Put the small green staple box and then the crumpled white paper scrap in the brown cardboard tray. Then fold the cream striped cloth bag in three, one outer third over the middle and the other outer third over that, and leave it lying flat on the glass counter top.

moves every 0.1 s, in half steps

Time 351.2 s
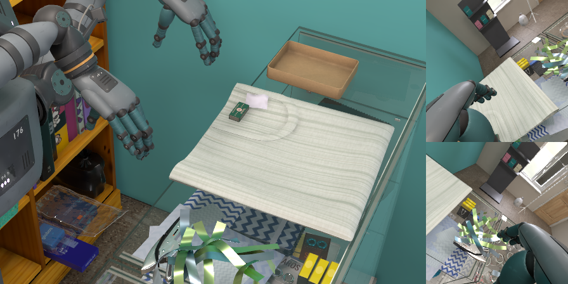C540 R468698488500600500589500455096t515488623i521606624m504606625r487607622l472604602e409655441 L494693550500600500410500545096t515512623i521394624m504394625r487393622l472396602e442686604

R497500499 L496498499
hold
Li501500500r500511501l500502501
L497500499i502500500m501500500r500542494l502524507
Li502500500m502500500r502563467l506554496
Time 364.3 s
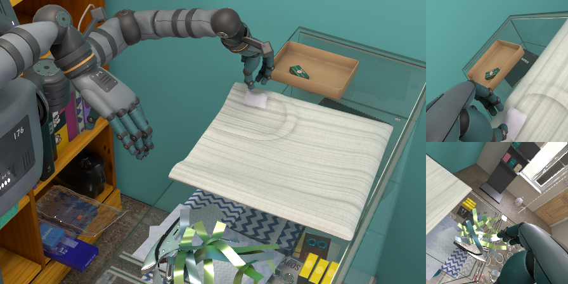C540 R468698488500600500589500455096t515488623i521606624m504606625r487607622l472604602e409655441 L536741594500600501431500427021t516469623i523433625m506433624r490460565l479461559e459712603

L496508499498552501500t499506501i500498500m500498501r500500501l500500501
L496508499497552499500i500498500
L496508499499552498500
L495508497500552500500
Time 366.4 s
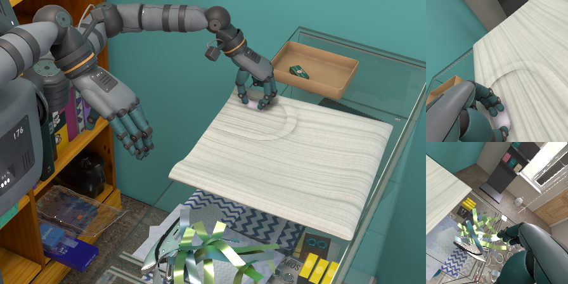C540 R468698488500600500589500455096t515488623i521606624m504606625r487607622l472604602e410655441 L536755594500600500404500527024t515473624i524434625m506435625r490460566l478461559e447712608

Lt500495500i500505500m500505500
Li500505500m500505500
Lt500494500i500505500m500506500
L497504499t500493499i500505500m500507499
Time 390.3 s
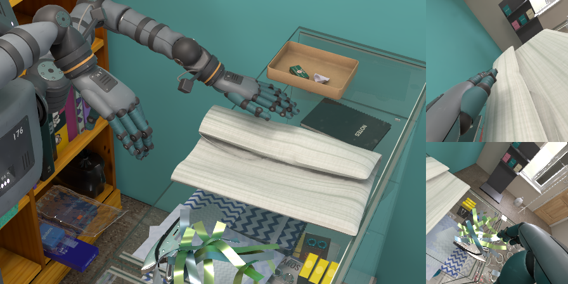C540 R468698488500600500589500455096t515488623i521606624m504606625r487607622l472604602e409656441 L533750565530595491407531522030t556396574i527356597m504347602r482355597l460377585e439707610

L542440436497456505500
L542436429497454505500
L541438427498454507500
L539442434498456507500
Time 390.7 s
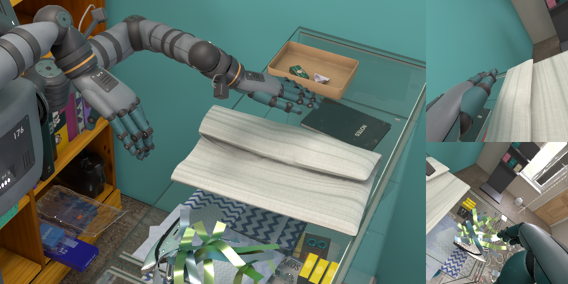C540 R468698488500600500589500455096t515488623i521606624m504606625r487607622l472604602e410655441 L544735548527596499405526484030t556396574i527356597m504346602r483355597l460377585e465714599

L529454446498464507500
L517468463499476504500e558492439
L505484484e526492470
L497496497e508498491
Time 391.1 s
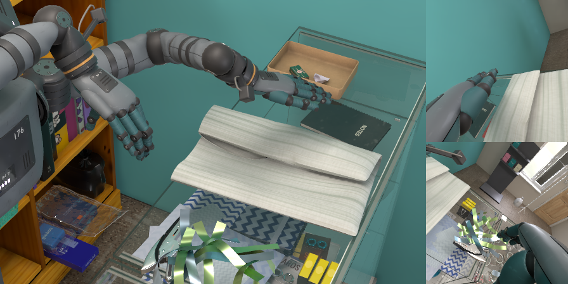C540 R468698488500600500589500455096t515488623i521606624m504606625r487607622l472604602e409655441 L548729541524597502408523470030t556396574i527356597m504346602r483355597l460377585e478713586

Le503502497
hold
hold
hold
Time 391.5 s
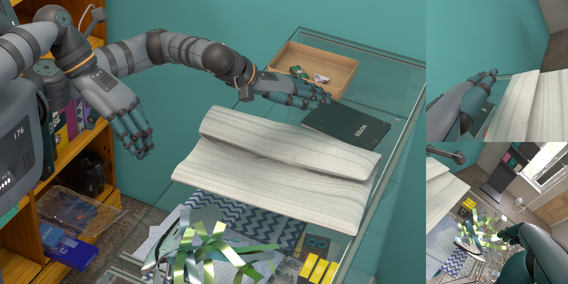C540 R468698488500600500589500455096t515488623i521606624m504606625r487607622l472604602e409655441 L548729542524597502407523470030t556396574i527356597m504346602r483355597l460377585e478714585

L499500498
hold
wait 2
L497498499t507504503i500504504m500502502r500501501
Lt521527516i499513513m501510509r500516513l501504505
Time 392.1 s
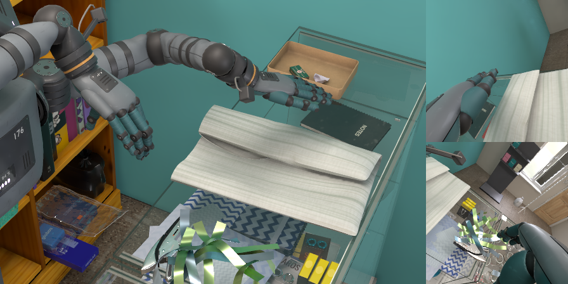C540 R468698488500600500589500455096t515488623i521606624m504606625r487607622l472604602e409655441 L548729541524597502407524470030t557397575i527357598m504347603r483355598l460377585e478714585

Lt517556535i498524521m502526518r503562522l505533519
Lt488581544i497531522m502534519r506595493l514571507
Lt443589533m501532513r507581458l517574473
Lt447558516i499514506m500520505r502539449l509545459
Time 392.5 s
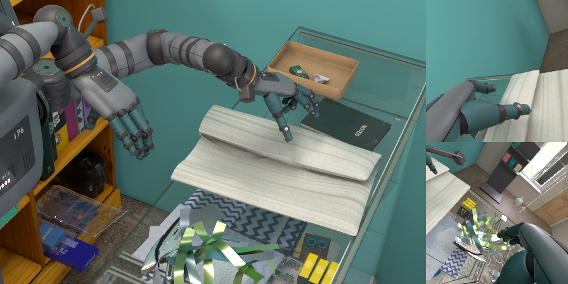C540 R468698488500600500589500455096t515488623i521606624m504606625r487607622l472604602e409655441 L548729541524597502407523470078t554480624i524390623m506383624r489452596l472450592e478714585

Lt463532499m500511501r501508471l507512472
Lt486512497
Ll502500495
Lr500500499l501499496
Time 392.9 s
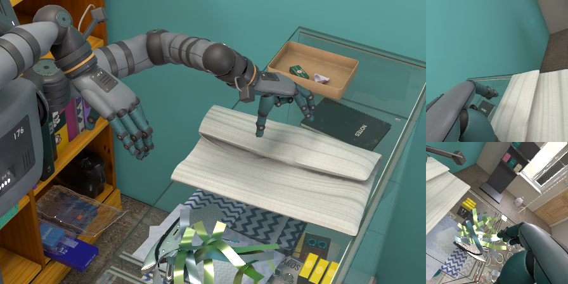C540 R468698488500600500589500455096t515488623i521606624m504606625r487607622l472604602e409655441 L548729541524597502407524470096t516512623i523399626m506394625r490460567l478461563e478714585

Ll501500498
L497500497500498500500t500499500i500499499m500502500l500500499
L490504482501488502500t500493501i500504499m500508500
L483508461499476504500t500488501i500508499m500513500
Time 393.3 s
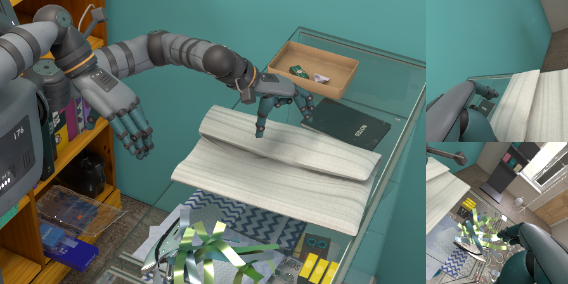C540 R468698488500600500589500455096t515488623i521606624m504606625r487607622l472604602e409655441 L547730540523597503409523467096t516509624i523400626m506397625r490460566l479461560e480714583

L478514440497462505500t499485501i500508499m500513500
Re503502501 L471518425496452508500t499487500i501510499m500512500e547484407
L471518425496454508500t500488500i501512500m500512500e534448411
L475512439498460507500t500498500i500502500m500504500e518428427
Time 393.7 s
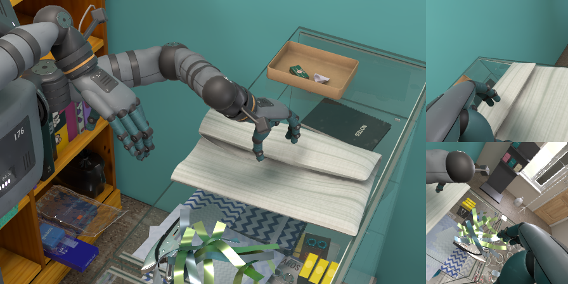C540 R468698488500600500589500455096t515488623i521606624m504606625r487607622l472604602e409656441 L543734527517598507420518442067t515494624i524412625m506412625r490460566l478461560e488709566

L478510453498462507500t501488500i499505501m500505500r500499499l500500499e508430430
L477514451497462505500t500497500i500504500r500499500l501500500e505444420
L477518442498458507500t500497500m500505500e500456405
L477518442498458507500t500497500m500502500e496468404
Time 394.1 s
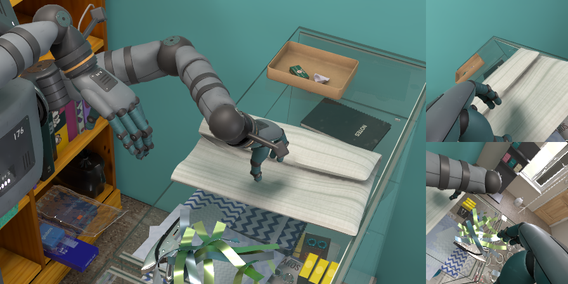C540 R468698488500600500589500455096t515488623i521606624m504606625r487607622l472604602e409655442 L537738514508599510445513418052t515486625i524419625m506419625r490459566l479461560e489696548

L481516456497466505500t501484498i499506500m500507499r500500498l500500498e493484422
L487514473497476503500t500499500i500501500m500501500r500501500l500500499e495496447
L492506490t499505500l500500501
L496502499500498500500r500500501l500500501
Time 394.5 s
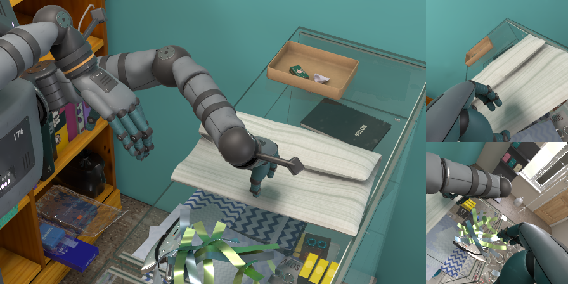C540 R468698488500600500589500455096t515488623i521606624m504606625r487607622l472604602e409655442 L535740507504599510461510409045t515482624i524422625m506422625r490460566l479461559e488693537

L496500501t500504500
hold
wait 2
L496500501
hold
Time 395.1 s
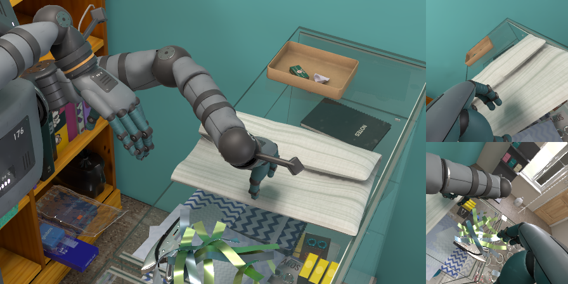C540 R468698488500600500589500455096t515488623i521606624m504606625r487607622l472604602e409655442 L535741507504599510461511409050t515486624i524421625m506421625r490460566l479461560e488693537

hold
L496500499
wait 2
Rt511507502i500505498m500502500
Rt543532499i502515493m500510498r500506498l499501499
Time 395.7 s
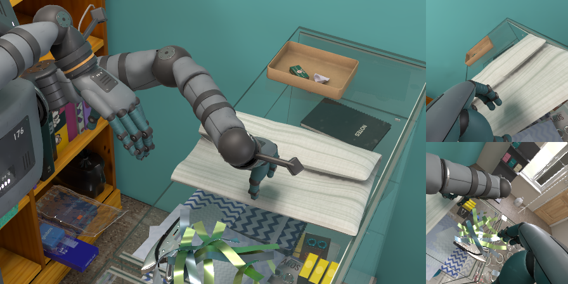C540 R468698488500600500589500455096t523492624i521609623m504608625r487607622l472604602e409655442 L535741507504599510461511409050t515486624i524421625m506421625r490460566l479461560e488694537

Rt559563483i504530481m500524494r498514495l496506496
Rt543584463i505528479m500538483r496527485l492513490
Rt499585453i504523479m501534480r496529481l491515487
Rt482554468m501516488r497520485l492512488
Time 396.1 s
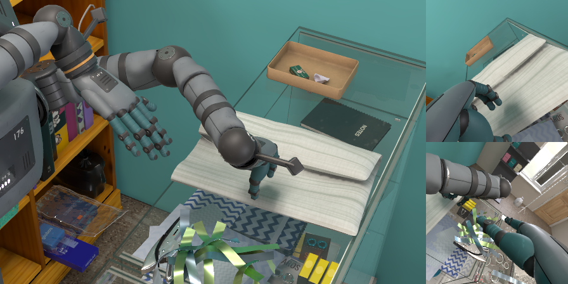C540 R468698488500600500589500455040t573590581i526641600m504649607r483638604l464616593e409655442 L535741507504599510461511409050t515486624i524421625m506421625r490460566l479461560e488694537

Ri501505494m500507492r499510491
Rt488507498i500501499r499504495
Rt494504498i500499500l499504496
Rt496502499 L496512501e501502496
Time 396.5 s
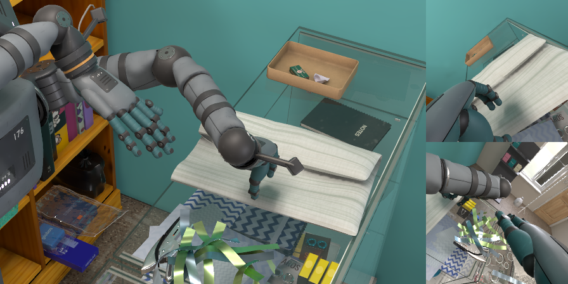C540 R468698488500600500589500455030t556604575i527643597m504653602r482644598l461620589e409655442 L535741507504599510461511409050t515486624i524421625m506421625r490460566l479461560e488694537

Rm500501500 L496530501e500502494
Rl499502497 L496542501e500504494
Rl499502497 L496542501e501506491
Rm500499500 L498540501e502512493
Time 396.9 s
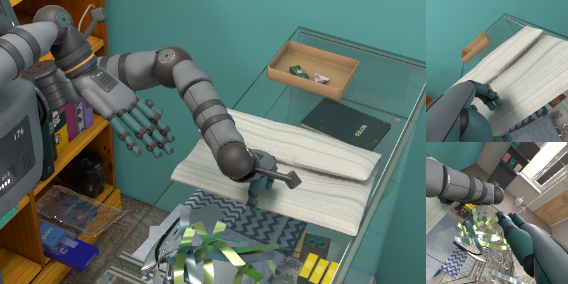C540 R468698488500600500589500455030t555604575i527643597m504654602r482645597l460621588e409655442 L535750508504599510461511409050t515486624i524421625m506421625r490460566l479461560e488694537

L498538501e504518494
L496524501
L496508501
hold
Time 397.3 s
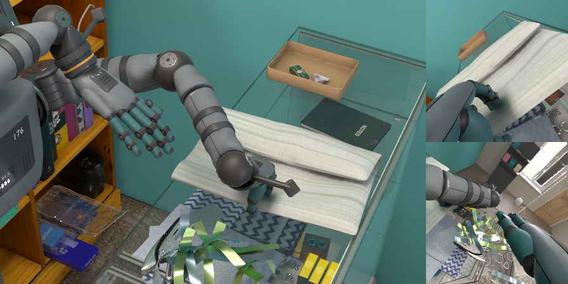C540 R468698488500600500589500455030t555604575i527643597m504653602r482645597l460621588e409655442 L535754508504599510461510409050t515486624i524421625m506421625r490460566l479461560e489696536

hold
Lt500498500i500502500m500501500
Lt500495500i500505500m500505500
hold
Lt500495500i500505500m500505500
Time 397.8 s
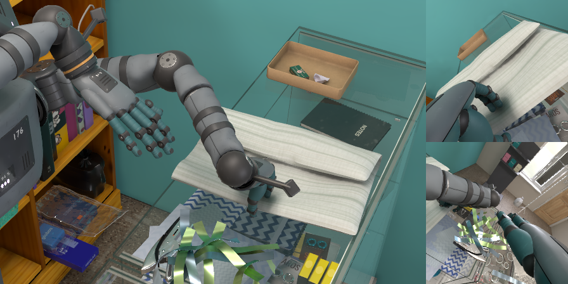C540 R468698488500600500589500455030t555604575i527643597m504653602r482645597l460621588e410655442 L535754508504599509461510409043t515483624i524425625m506425625r490460566l479461560e489696536

Lt500496500i500505500m500505500
Lt500496500i500505500m500505500
Lt500496500i500505500m500505500
Lt500496500i500505500m500505500
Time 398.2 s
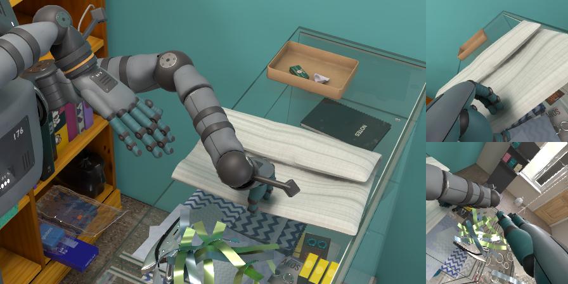C540 R468698488500600500589500455030t555604575i527643597m504653602r482645597l460621588e410655442 L535755508504599509461510409033t515479624i524431625m506431625r490460566l479461560e489696536

Lt500496500i500505500m500505500
Lt500495500i500505500m500505500
Lt500495500i500505500m500505500
Lt500495500i500505500m500505500
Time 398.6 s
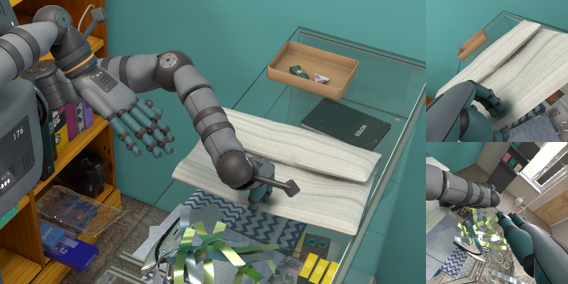C540 R468698488500600500589500455030t555604575i527643597m504653602r482645597l460621588e409655442 L535755508504599509461510409023t515475625i524437626m506437625r490460566l479461560e489696536

Lt500495500i500505500m500505500
Lt500495500i500506500m500505500
Lt500494500i500506500m500506500
Lt500494500i500506500m500506500
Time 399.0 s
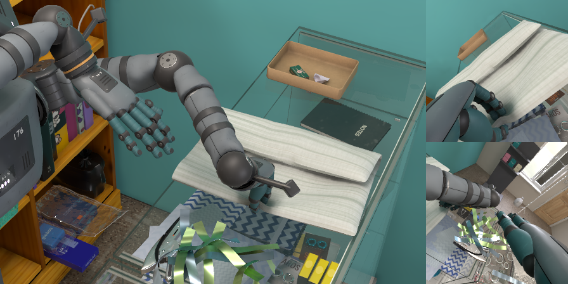C540 R468698488500600500589500455030t555604575i527643597m504653602r482645597l460621588e409655442 L535755508504599510461510409012t515470625i524444626m506443626r490460566l479461560e489696536

Lt500494500i499507500m500506500
Lt500493499i499507499m500507499
Lt500492499i499508498m500507499
Lt500491499m500507499
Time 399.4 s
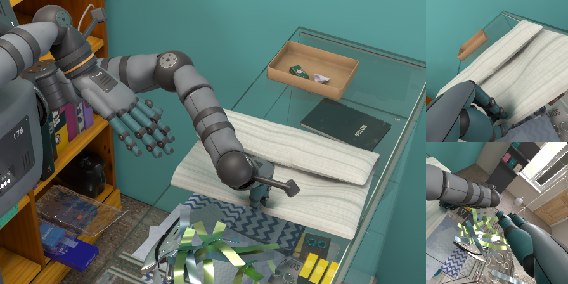C540 R468698488500600500589500455030t555604575i527643597m504653602r482645597l460621588e409655442 L535754508504599510461511409004t515469626i524451625m506449626r490460566l479461560e489696536

Lt501487496i499506498m500505497r500500499
Lt502474490i496511495m499511494r500500497l501500498
L496500499t504463483i494516492m498516490
L499484503r500500497l501500497
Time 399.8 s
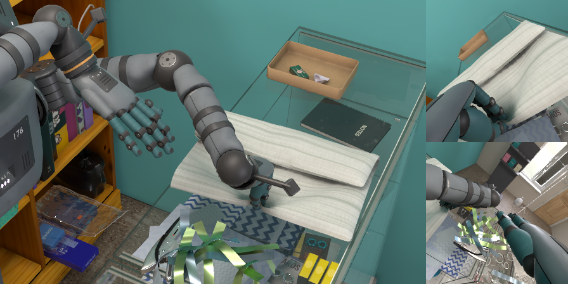C540 R468698488500600500589500455030t555604575i527643597m504653602r482645597l460621588e410655442 L535754508504599510461511409000t514464624i523453625m506452624r490460564l479461558e489696536

R498500501 L501462508r500500497
R511514513501488496500 L503436516r500500497l501500497
R527530531501472489500 L505422522r500500497
R544548544503458482500 L511420532r500500497l500500498
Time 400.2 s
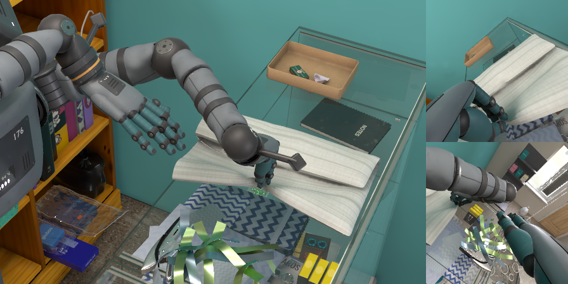C540 R473703493505600501595495469030t555604575i527643597m504653602r482645597l460621588e412656441 L537740512504599510461510409000t514464624i524453625m506452624r490460560l479461554e487691539

R558560555504448480500 L514424544r500499497l500500498e487466519
R564568561503442478500 L521432556500500500500l500499498
R565568563503440478500e558548491 L524442566498500501500
R565568563503440478500e559554493 L527460575496500501500r499499499l500499499
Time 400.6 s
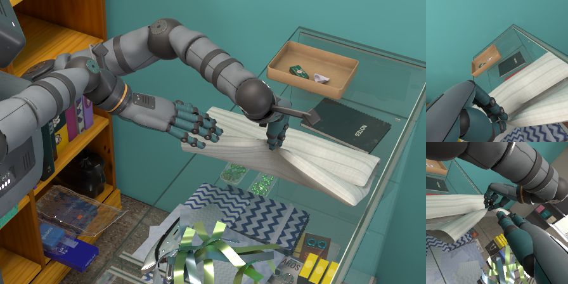C540 R489717506518598508597481512030t555604575i527643597m504653602r482645597l460621588e424665439 L542726525503600508461509408000t514464624i524453625m506452624r490459557l479460552e485684547

R565568563504440475500 L531476580494500502500l500499499
R566570560504440475500 L531494582494500502500r500499499
R566570558505442477500 L531510580494500502500r500499499l500499499
R561568556504454480500e562596515 L530524577494500502500
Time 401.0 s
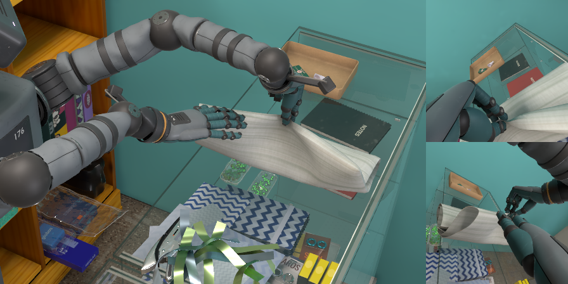C540 R504733521528594521578465551030t555604575i527643597m504653602r482645597l460621588e437681440 L550726543501600503461503408000t514464624i524453625m506452624r490458556l478459551e484686557

R552566555504470486500e556606524 L526534573494500502500r500499499
R543564553504484492500e549612534 L522540566494500502500
R538564551e538606544 L519546557494500502500
R531564542e526598548 L514548544494500502500
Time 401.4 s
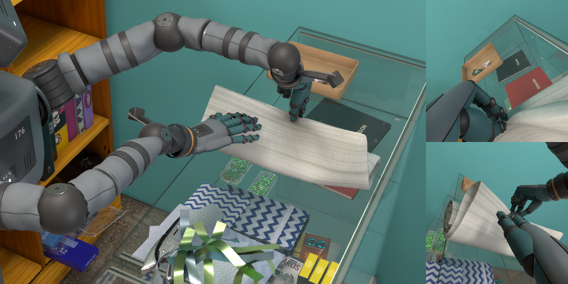C540 R514747533529592525571461559030t555604575i527643597m504653602r482645597l460621588e448703447 L556736557499600498460498408000t514464624i524453625m506452624r490457556l478458551e485691564

R524564534e517590545 L509546533494500502500
R516560522e505580534 L505542522494500502500
R508554512e503556528 L503538516496500501500
R502552506499500498500e497540518 L499524509497500499500
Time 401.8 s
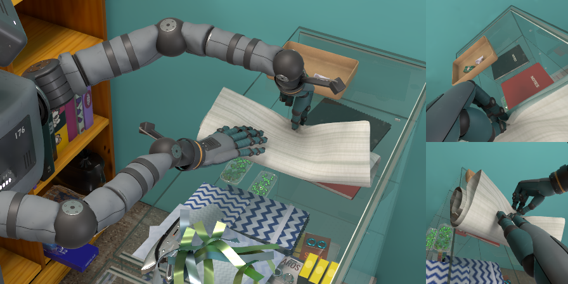C540 R518760538529592525571461559030t555604575i527643597m504653602r482645597l460621588e450719454 L558746562497600494460493408000t514464624i524453625m506452624r490457556l478458551e486696567

R498550501e496544512
R496548501e494548513
R496544499e494542513
R496528499
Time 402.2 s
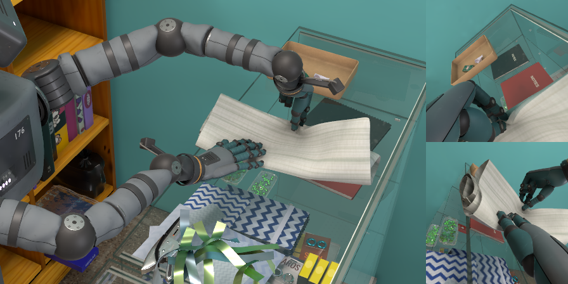C540 R518770538530592526570460559030t554604574i527644595m504655600r482646596l460621588e449729456 L558746562497600494460493408000t514464624i524453625m506452624r490457556l478458551e485696568

R497516497t501500500m500499502
Ri500499502r500498502
Rm500498503r500498503
Ri500498504m500497504
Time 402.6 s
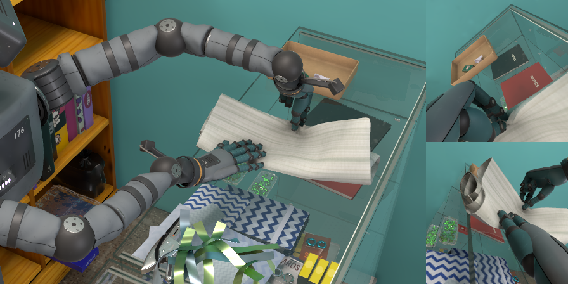C540 R518770538531591527570459559030t554605573i527646594m505655600r482645597l460621588e448730456 L558746562497600494460493408000t514464624i524453625m506452624r490457556l478458551e485696568

Rt502498502
Rt503498502i499496505
Ri499496504m500497503 Lt504474488i496509495m499508494r500500501l500500501
Ri499496504r500499501 Lt502492496i500492501m500494499r500502506l500501503
Rt503497502i499496504m499497503 Lt501508500i502483501m500482501r500502505l500501505
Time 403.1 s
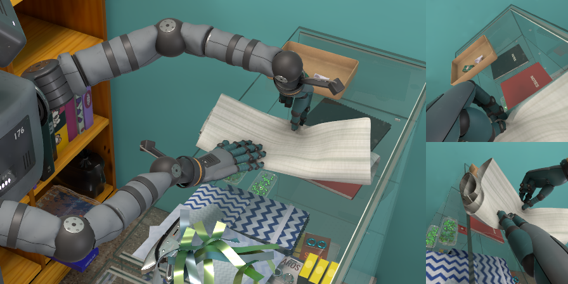C540 R518770538531591527570459558029t555605574i527644596m505654602r482645598l460621588e448730456 L558746562497600494460493408000t514463624i523450625m506450624r490458558l478459552e485696568

Lt501512500i501483501m500483501r500501508l501502507
Ri499496505 Lt500515501i500484499m500484501
Lt500507501i499493500m500494501r500500504l501501503
Rr500500499
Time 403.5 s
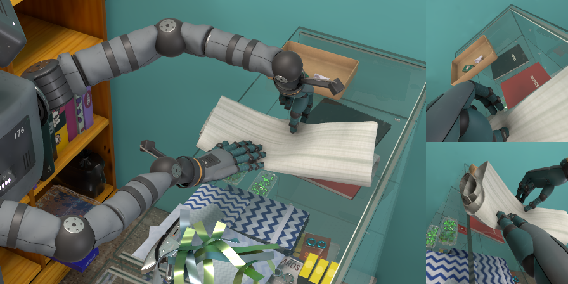C540 R518770538531591527570459558031t555603575i527644596m504653602r482644598l460621588e448730456 L558746562497600494460493408030t515475624i524431625m506430625r490459565l479461559e485696568

Rt503499501 L497496499m500501500
L497480499500502500500i500501500
L495458497500506500500
L496436493501512497500
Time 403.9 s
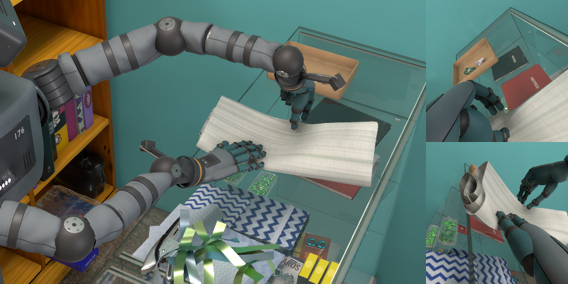C540 R518770538531591527570459558030t556603575i527644596m504653602r482645597l460621588e448730456 L558741562497600494458493409029t515475625i524432626m506431625r490460566l479461559e485695567

Rt502499500i500496505 L496426487501516496500
L498442480500532494500e485476511
Rr500500501 L499468477503552491500e478486537
Ri500495505 L500482475502562487500
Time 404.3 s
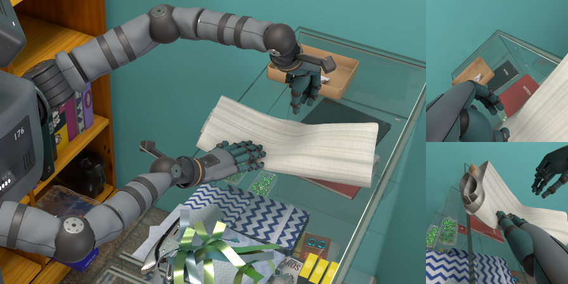C540 R518770538531591527570459558031t556604575i527645596m504653602r482645597l460621588e448730456 L559729558501600495436497423029t515475625i524432626m506431625r490460566l479461559e481690572

Rt502499500 L500486468502564487500
Ri500495505 L501488464502564487500
Rm500498502 L504488461502564487500
L502490461502564487500
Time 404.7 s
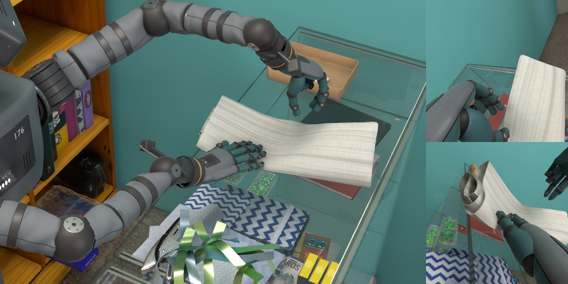C540 R518770538531591527570459558030t556603574i527643597m504653602r482645597l460621588e448730456 L560726551509599495407506463029t515475625i524432626m506431625r490460566l479461559e477693581

L502494461502564487500e489514523
Rt501500500 L503494463500564487500
L502494461499564485500
L504498461501564485500
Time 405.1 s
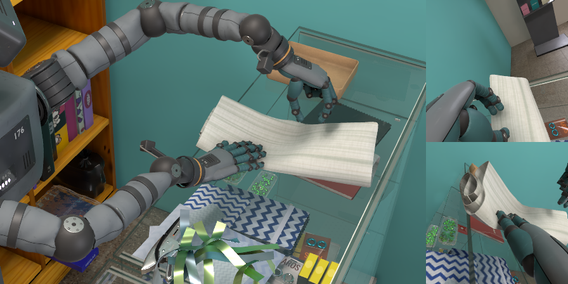C540 R518770538531591527570459558030t556604574i527643597m504653602r482645597l460621587e448730456 L562725542515598490402516512029t515475625i524432626m506431625r490460566l479461559e475697586

L503498459502564487500
L504500461502562487500
L504500461502562487500
L502500468503554489500
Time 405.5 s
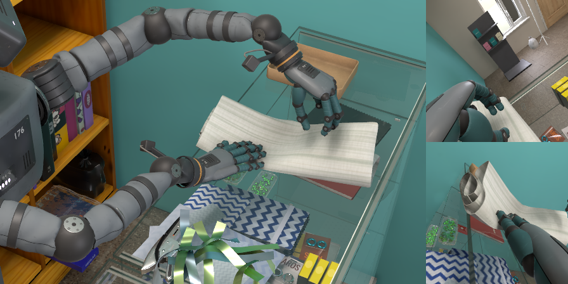C540 R518770538531591527570459558030t556604574i527643597m504653602r482645597l460621587e448730456 L563725533518597483421525556029t515475625i524432626m506431625r490460566l479461559e478700583

Rm500499502 L500498475503540491500
L499498484500524494500
Rt500499501
Rr500499500
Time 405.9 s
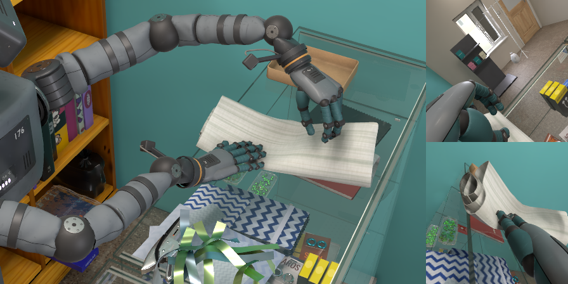C540 R518770538531591527570459558030t556604574i527643597m504654602r482645597l460621587e448730456 L564725529519596479435528571029t515475625i524432626m506431625r490460566l479461559e481701580

hold
hold
hold
Lt502499500i500498500
Rr500500501 Lt522491499i501485501m500490503r500501504l500500501
